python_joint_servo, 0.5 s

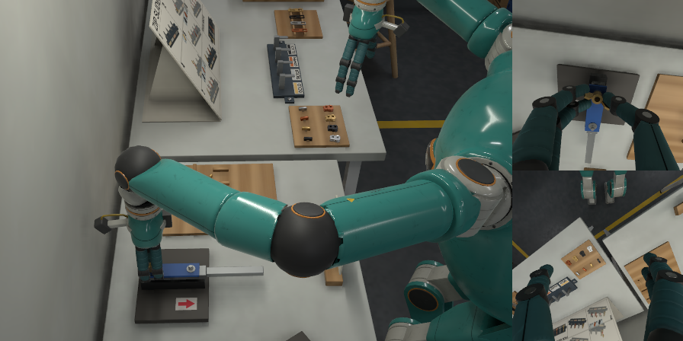R joints 126 50 -50 114 116 -111 10, 369 -53 241, 0 0 -100, 0 100 0, 126, tips 0 -75 146, 12 74 147, -12 74 147. L joints 128 92 -108 83 -71 79 -41, 538 461 72, 0 0 -100, 57 -82 0, 16, tips 0 16 146, 12 -20 147, -12 -16 146. Torso joints 363. Camera 78 996 971, 32 -65 -69, -88 -47 3
right.servo_j([2.201, 0.871, -0.879, 1.981, 2.025, -1.934, 0.170])
right.gripper.move(0.126)
right.move_thumb(0.000, -0.075, 0.146)
right.move_index(0.012, 0.074, 0.147)
right.move_middle(-0.012, 0.074, 0.147)
left.servo_j([2.239, 1.600, -1.890, 1.454, -1.241, 1.375, -0.723])
left.gripper.move(0.016)
left.move_thumb(0.000, 0.016, 0.146)
left.move_index(0.012, -0.020, 0.147)
left.move_middle(-0.012, -0.016, 0.146)
torso.move(0.363)

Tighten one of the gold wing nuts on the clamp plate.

right.servo_j([2.203, 0.871, -0.878, 1.981, 2.027, -1.934, 0.172])
left.servo_j([2.178, 1.611, -1.803, 1.464, -1.265, 1.398, -1.649])
left.gripper.move(0.013)
left.move_thumb(0.000, 0.017, 0.146)
left.move_index(0.012, -0.019, 0.147)
left.move_middle(-0.012, -0.007, 0.147)
